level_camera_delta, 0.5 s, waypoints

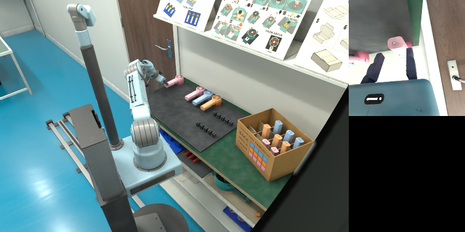R -161 1003 1655, 46 81 38, -63 0 77, 52. Base. Camera 1085, -4 63 78, 100 7 0

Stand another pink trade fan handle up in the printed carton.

R513529504517500479500 B500500500
